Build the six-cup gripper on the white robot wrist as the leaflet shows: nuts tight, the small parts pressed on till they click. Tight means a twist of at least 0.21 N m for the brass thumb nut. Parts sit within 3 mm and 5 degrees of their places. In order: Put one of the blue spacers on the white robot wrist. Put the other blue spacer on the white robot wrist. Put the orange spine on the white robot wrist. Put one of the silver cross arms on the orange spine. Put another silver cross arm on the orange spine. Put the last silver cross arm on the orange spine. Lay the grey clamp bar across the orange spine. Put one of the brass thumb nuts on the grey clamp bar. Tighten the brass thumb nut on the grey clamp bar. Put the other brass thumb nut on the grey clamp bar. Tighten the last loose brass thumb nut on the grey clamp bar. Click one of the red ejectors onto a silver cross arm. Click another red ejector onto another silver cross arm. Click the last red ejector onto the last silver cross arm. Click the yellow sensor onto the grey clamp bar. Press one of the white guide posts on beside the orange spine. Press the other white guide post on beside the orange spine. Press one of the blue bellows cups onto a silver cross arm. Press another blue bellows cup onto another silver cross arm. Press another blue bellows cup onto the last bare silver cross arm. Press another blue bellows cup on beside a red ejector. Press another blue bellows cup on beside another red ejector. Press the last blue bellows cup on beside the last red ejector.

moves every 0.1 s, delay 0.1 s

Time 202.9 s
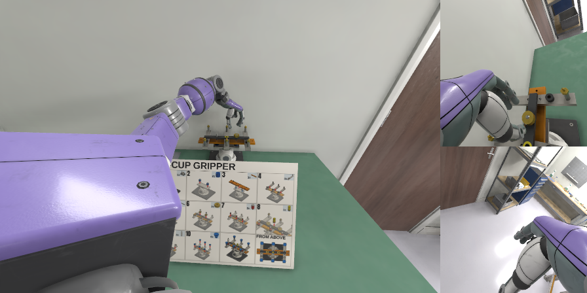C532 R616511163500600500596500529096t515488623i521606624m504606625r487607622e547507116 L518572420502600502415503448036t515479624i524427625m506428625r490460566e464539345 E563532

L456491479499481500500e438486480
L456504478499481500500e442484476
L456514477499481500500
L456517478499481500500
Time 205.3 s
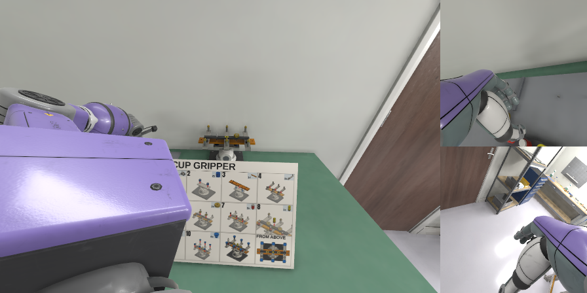C532 R616511163500600500596500529096t515488623i521606624m504606625r487607622e548507116 L399607405499600501561501421036t515479624i524427625m506428625r490460566e413527316 E563532

L464513503501486501500
L470511503500488501500
L476509503500491500500
L483506503500494500500
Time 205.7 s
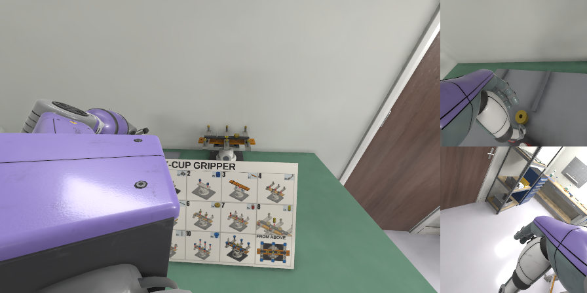C532 R616511163500600500596500529096t515488623i521606624m504606625r487607622e548507116 L385612406498600501576502435036t515479624i524427625m506428625r490460566e417533321 E563532

L491503502500497501500
hold
hold
L500501500t500501500i500499500m500498500
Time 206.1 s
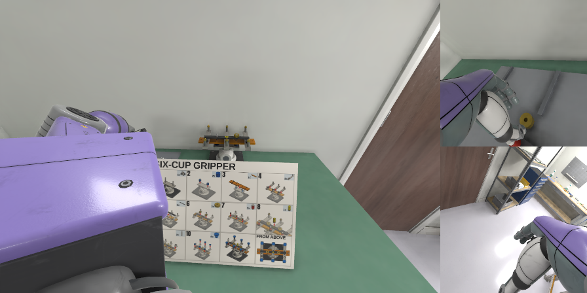C532 R616511163500600500596500529096t515488623i521606624m504606625r487607622e548507116 L381614407498600501578502438036t515479624i524427625m506428625r490460566e419537324 E563532

L500506501t500502500
L500511502i500499500
L500515503501499500500
L500516502
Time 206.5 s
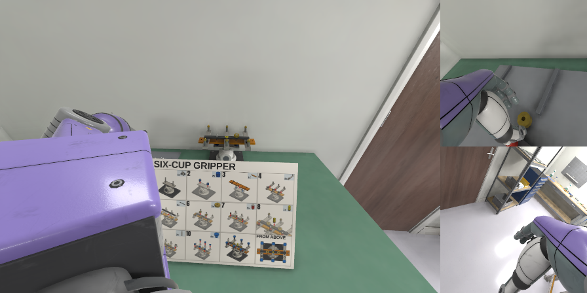C532 R616511163500600500596500529096t515488623i521606624m504606625r487607622e548507116 L381617408498600501578502438039t515480624i524426625m506426625r490460566e420538325 E563532

L500515501
L499512500
L500509500
L501507500e500509500
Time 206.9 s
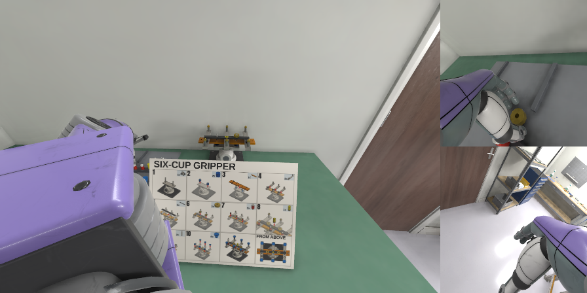C532 R616511163500600500596500529096t515488623i521606624m504606625r487607622e548507116 L381622408498600502579503439040t515481624i524426625m506426625r490460566e423543326 E563532

L501505500
L500502500
hold
hold
Lt500497500i500502500m500502500
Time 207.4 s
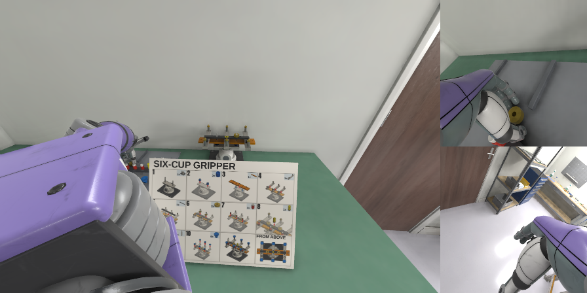C532 R616511163500600500596500529096t515488623i521606624m504606625r487607622e547507116 L381624408498600502579503438040t515481624i524426625m506426625r490460566e423545326 E563532

Lt500495500i500504500m500504500
Li500504500m500504500
Lt500496500i500504500m500504500
Lt500497500i500504500m500504500
Lt500497500i500504500m500504500
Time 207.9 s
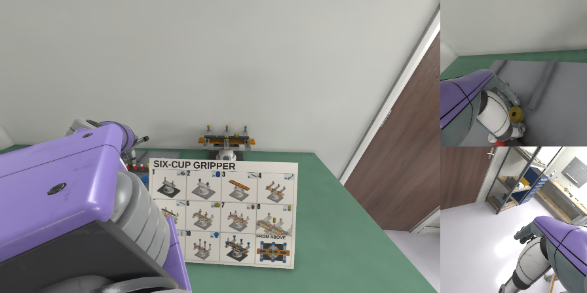C532 R616511163500600500596500529096t515488623i521606624m504606625r487607622e547507116 L381624408498600502579503438029t515475624i524431625m506431625r490460566e423545326 E563532

Lt500497500i500504500m500504500
Lt500497500i500504500m500504500
L500499500t500501500i500499500m501500500
L500495500t500493498i499502499m500503498r500500499
L500490500t501484496i499506498m500506497r500500497
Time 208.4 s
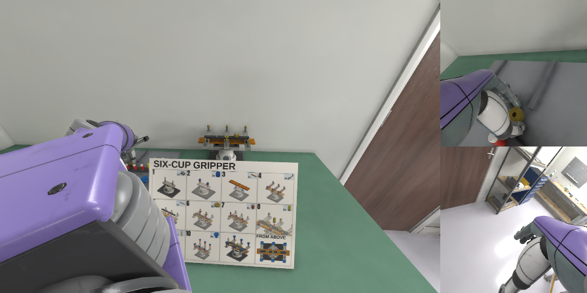C532 R616511163500600500596500529096t515488623i521606624m504606625r487607622e548507116 L381624408498600502579503438024t515474624i524435625m506435625r490460566e423545326 E563532

L500485500t502479494i499510498m499509497
L501483500t502481494i499510497r500500497
L500483499i498511497m500510497r500500497
L500486500t501482494m500510496r500500497
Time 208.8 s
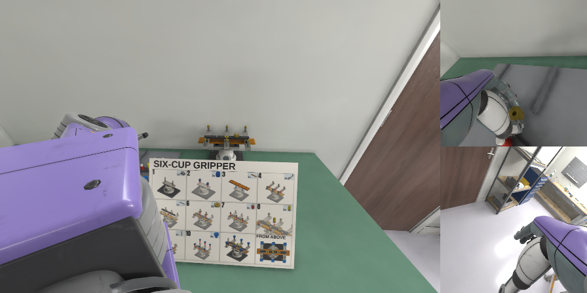C532 R616511163500600500596500529096t515488623i521606624m504606625r487607622e547507116 L382618408498600502579503438020t516470624i524435625m506435625r490460563e421541325 E563532

L500492500t501481494i498511497r500500497
Lr500499497
hold
Lt502481494r500499498
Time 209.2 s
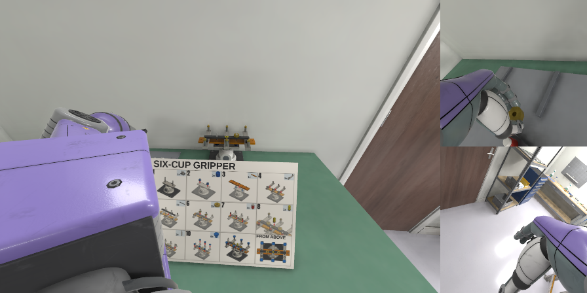C532 R616511163500600500596500529096t515488623i521606624m504606625r487607622e547507116 L382614408498600502579503438020t515471624i524435625m506436625r490459559e420538324 E563532

L502499500
L511494502r500499498
L522488503
L535483504
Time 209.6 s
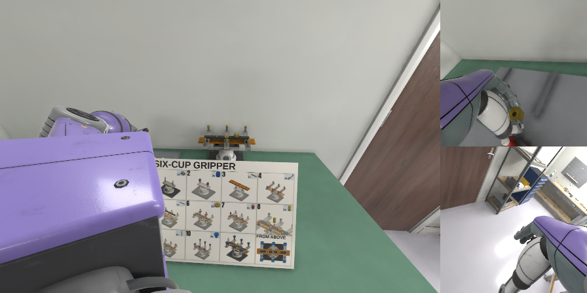C532 R616511163500600500596500529096t515488623i521606624m504606625r487607622e548507116 L385613408498600502579503438020t515471624i524435625m506436625r490458556e420537324 E563532

L543480505
L548478506501500500500
L551476506
L551476506500499500500
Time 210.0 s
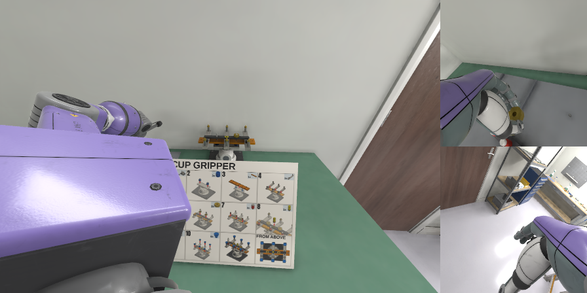C532 R616511163500600500596500529096t515488623i521606624m504606625r487607622e547507116 L403604411497600503579504439020t515471624i524435625m506436625r490457556e419530323 E563532

L552476506500499500500
L552477507e509501508
L551476507e511503510
L551477507500500500500e514505512
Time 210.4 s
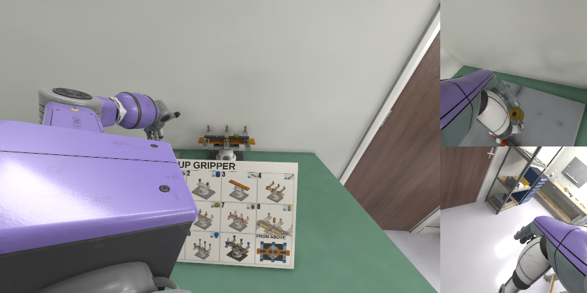C532 R616511163500600500596500529096t515488623i521606624m504606625r487607622e547507116 L424594413497600504579505439020t515471624i524435625m506436625r490457556e422528326 E563532

L551477506
L553476507501500500500
L552474507501499500500
L552475506
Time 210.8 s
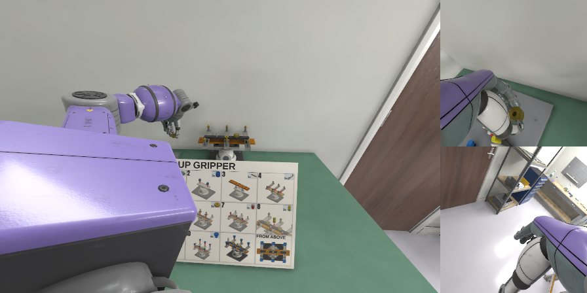C532 R616511163500600500596500529096t515488623i521606624m504606625r487607622e547507116 L445584416497600505580505440020t515471624i524435625m506436625r490457556e429530331 E563532

L552476506
L552476506501500500500
L552475507
L550476507
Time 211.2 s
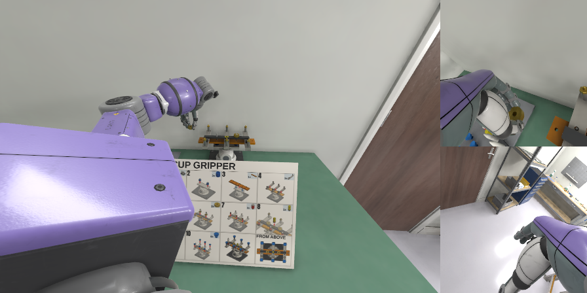C532 R616511163500600500596500529096t515488623i521606624m504606625r487607622e547507116 L467573419497600506580506440020t515471624i524435625m506436625r490457556e442534339 E563532

L549478506501500501500
L545480506e547501511
L540484505e542496507
L536493505501499500500
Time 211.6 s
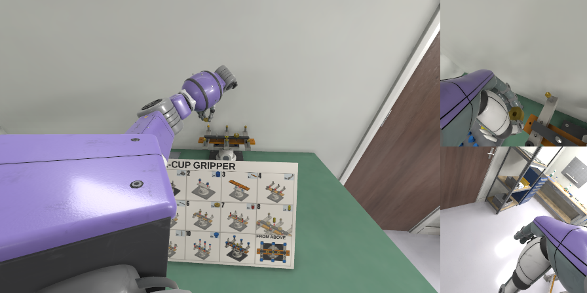C532 R616511163500600500596500529096t515488623i521606624m504606625r487607622e547507116 L486564421496600506580507441020t515471624i524435625m506436625r490457556e461538345 E563532

L530505504
L520520503
L509530501
L502533500
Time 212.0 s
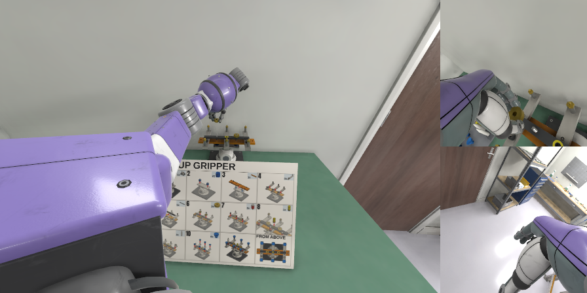C532 R616511163500600500596500529096t515488623i521606624m504606625r487607622e547507116 L497569423496600506581507442020t515471624i524435625m506436625r490457556e474538346 E563532

L499530500
L499521500
L500513500
L500507500
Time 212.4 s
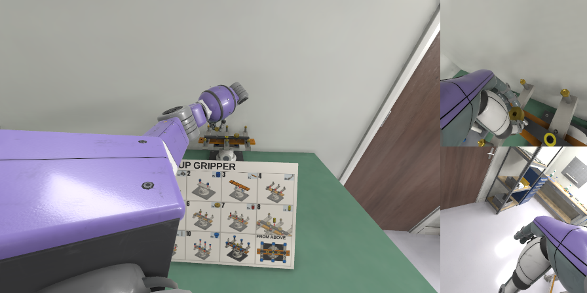C532 R616511163500600500596500529096t515488623i521606624m504606625r487607622e548507116 L497580423496600507581507441020t515471624i524435625m506436625r490457556e472542346 E563532

L500504500
hold
hold
Lm500508497r500499500
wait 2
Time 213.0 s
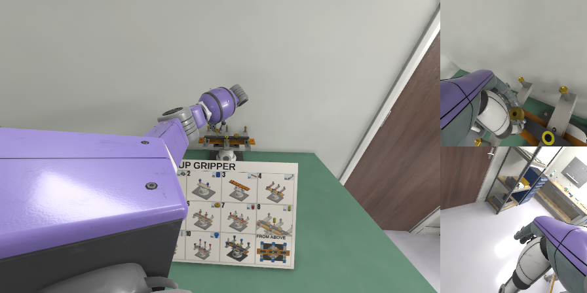C532 R616511163500600500596500529096t515488623i521606624m504606625r487607622e548507116 L497581423496600507581507441020t515471624i524435625m506436625r490457556e472543346 E563532

L499501501
L499503501
L499505500
L500505500
L500505500
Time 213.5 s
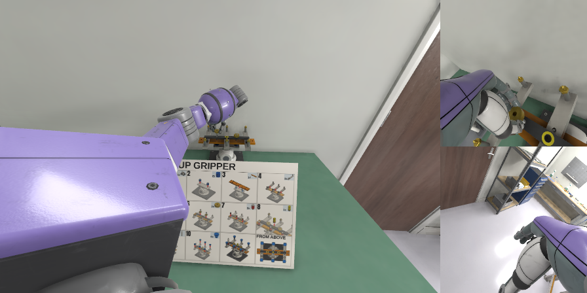C532 R616511163500600500596500529096t515488623i521606624m504606625r487607622e548507116 L497583423496600507581507441020t515471624i524435625m506436625r490457556e472544346 E563532

L500504500
L500503500
L500503500
hold
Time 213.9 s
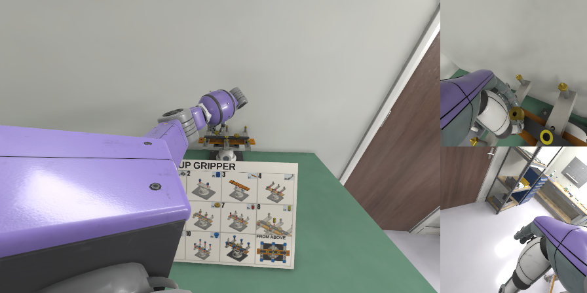C532 R616511163500600500596500529096t515488623i521606624m504606625r487607622e548507116 L497584423496600507581507441020t515471624i524435625m506436625r490457556e472544346 E563532

hold
hold
L500501500
L500502500
L500503500
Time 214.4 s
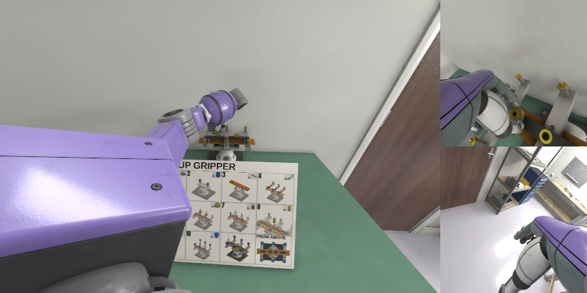C532 R616511163500600500596500529096t515488623i521606624m504606625r487607622e548507116 L497585423496600507581507441020t515471624i524435625m506436625r490457556e472545346 E563532

L500503500
L500503500
L500503500500501500500
L500502500500509500500
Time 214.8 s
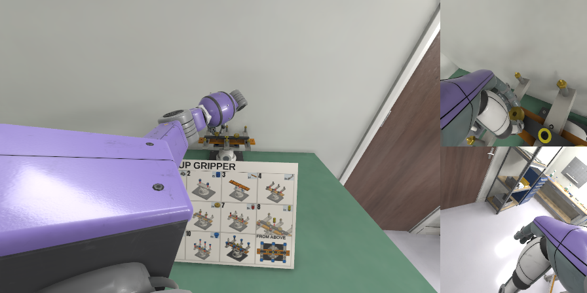C532 R616511163500600500596500529096t515488623i521606624m504606625r487607622e548507116 L497586423496600507581507441020t515471624i524435625m506436625r490457556e472545346 E563532

L500501500500519500500
L499501500500532500500
L499501501500543500500
L499501500499548500500
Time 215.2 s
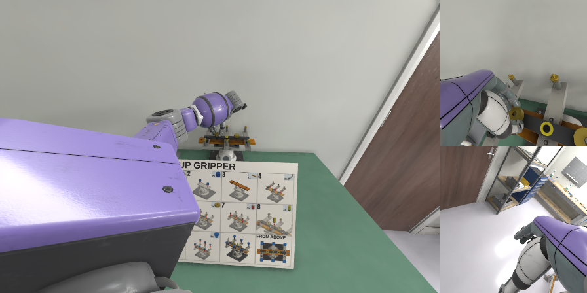C532 R616511163500600500596500529096t515488623i521606624m504606625r487607622e548507116 L497587423498600508557507418020t515471624i524435625m506436625r490457556e456542344 E563532

L500501500499549500500
L500501500499549499500
L500501500500546499500
L500501501500530499500
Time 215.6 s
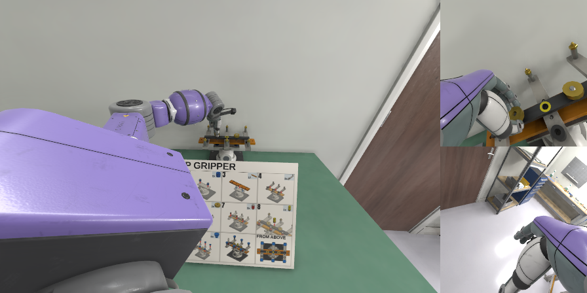C532 R616511163500600500596500529096t515488623i521606624m504606625r487607622e548507116 L497587423502600506499506400020t515471624i524435625m506436625r490457556e444535340 E563532

hold
hold
hold
L501501500500500500500t502485496i499509497m500507498
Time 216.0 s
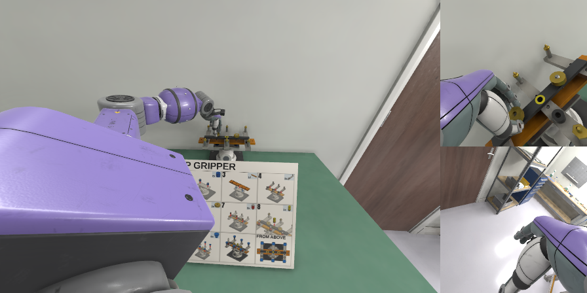C532 R616511163500600500596500529096t515488623i521606624m504606625r487607622e548507116 L497587423504600505472506404020t515471624i524435625m506436625r490457556e441533338 E563532

Lt501494499i500504499m500503499
Lt500501500i500499500m500499500
Lt500501500
Lt500501500i500498500m500498500
Lt500502500i500498500m500498500
Lt500504500i500496500m500496500
hold
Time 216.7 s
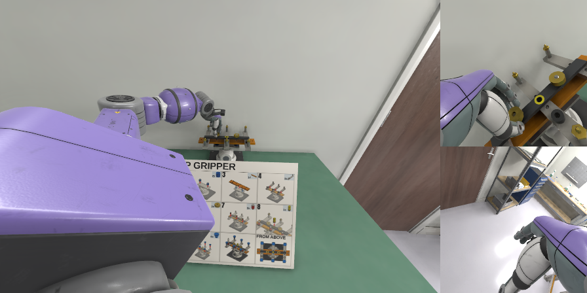C532 R616511163500600500596500529096t515488623i521606624m504606625r487607622e548507116 L497587423504600505472506404026t515474624i524433625m506433625r490457556e441533338 E563532

Lt500502500r500501502
Lm500499500r500502505
Lm500499500r500501505
L500497502499500502500r500501505
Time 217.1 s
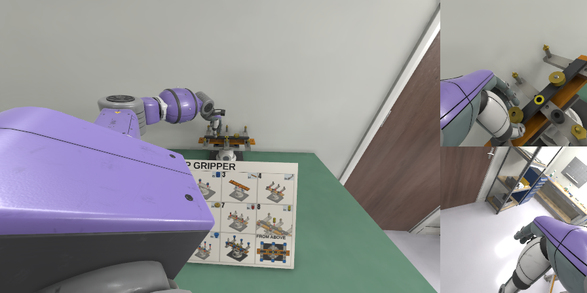C532 R616511163500600500596500529096t515488623i521606624m504606625r487607622e548507116 L497587423504600505473506404032t515477624i524430625m506430625r490458559e441533338 E563532

L501494504497499504500r500501505
L499495507497497503500
L495499510499494502500r500501503
L493500512500492501500
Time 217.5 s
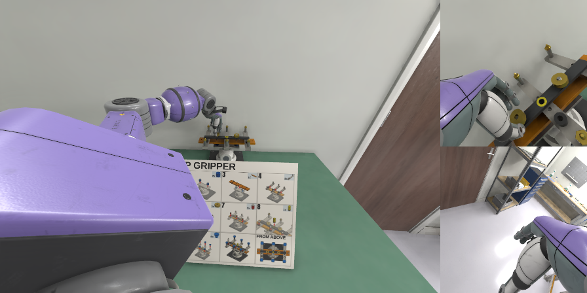C532 R616511163500600500596500529096t515488623i521606624m504606625r487607622e548507116 L497585424501600502474502403033t515478624i524430625m506429625r490459565e444535340 E563532

L494500512500491500500
L497500512501491500500t500495500
L500500512501492500500t501492499
L504500511501492500500t502490499
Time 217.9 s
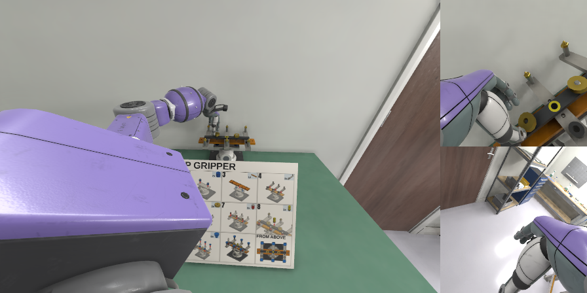C532 R616511163500600500596500529096t515488623i521606624m504606625r487607622e548507116 L494585429500600502486502401039t513484625i524430625m506429625r490460566e448538342 E563532

L507501509500491500500t504489499
L510501505500491499500t506490499
L513501502500491499500t508493500
L513500498501492500500t509498500
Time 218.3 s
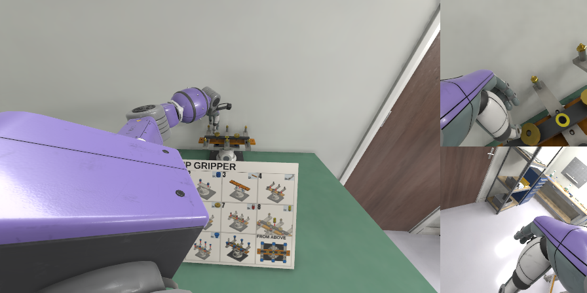C532 R616511163500600500596500529096t515488623i521606624m504606625r487607622e548507116 L495585432500600502499502400027t510471623i524430625m506429625r490460566e455541343 E563532

L512500494501492500500t509503501
L508500491500491500500t506507501
L505500490500491500500t503510502
L500500489500491500500t500512502
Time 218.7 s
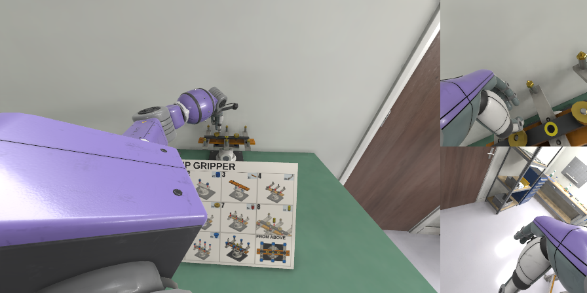C532 R616511163500600500596500529096t515488623i521606624m504606625r487607622e548507116 L499585431499600503510503401023t519467622i524430625m506429625r490460566e456542344 E563532

L496500489500491500500t498509502
L493500491500491500500t496503501
L491500492500492500500t494502500
L488500495500492500500t494500500
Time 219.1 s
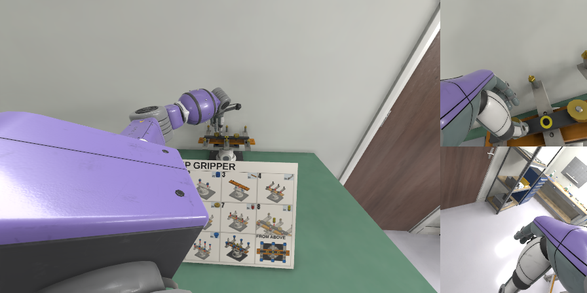C532 R616511163500600500596500529096t515488623i521606624m504606625r487607622e548507116 L498585426499600503523503403035t520479625i524430625m506429625r490460566e454542343 E563532

L487500498499492500500t494499499
L487500502499492501500t494497499
L487500505500491501500t495495499
L490501508500491500500t497493499
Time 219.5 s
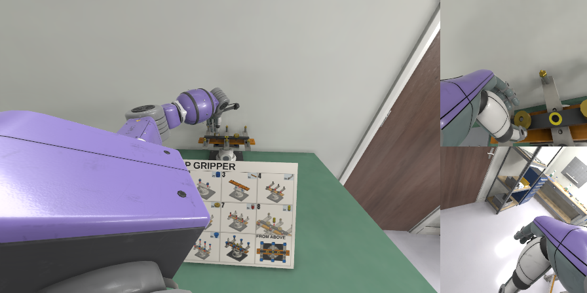C532 R616511163500600500596500529096t515488623i521606624m504606625r487607622e548507116 L494585425499600502534502406038t514483625i524430625m506429625r490460566e453541343 E563532

L495501509500492500500t500494499
L498500510500492500500t502494500
L501500509500492500500t504496500
L504501508501492500500t505497500
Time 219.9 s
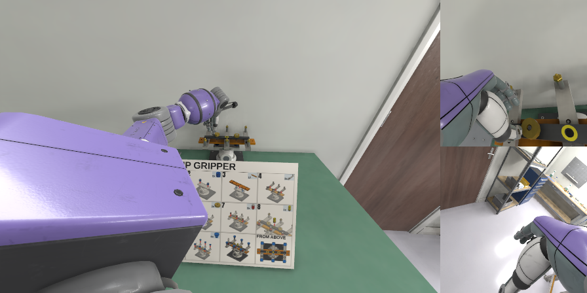C532 R616511163500600500596500529096t515488623i521606624m504606625r487607622e548507116 L490585428499600502545502411032t510477624i524430625m506429625r490460566e457543344 E563532

L508501507501491500500t506498500
L512502504500491500500t508500501
L514501501500492500500t509503501
L513500496500492500500t508507502
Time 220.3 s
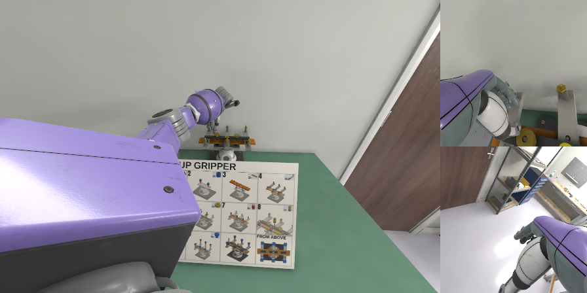C532 R616511163500600500596500529096t515488623i521606624m504606625r487607622e548507116 L492585431498600502556502417025t511470623i524430625m506429625r490460566e467544345 E563532

L511500493501492500500t505510502
L508501490500492500500t502512502
L505501489500491501500t499513502
L501501488500491501500t496511501
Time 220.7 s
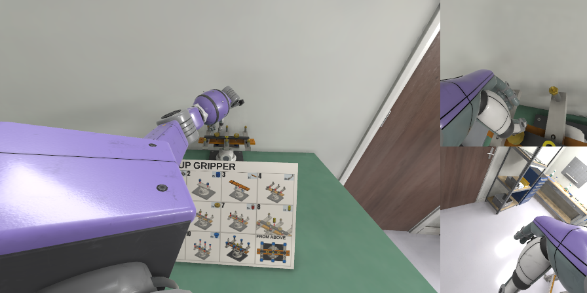C532 R616511163500600500596500529096t515488623i521606624m504606625r487607622e548507116 L496585429499600502565503424028t522472624i524430625m506429625r490460566e471545346 E563532

L497501489500493500500t494508501
L493500491500496500500t496500500
L492501492499498500500t497496499
L490500495t498494499
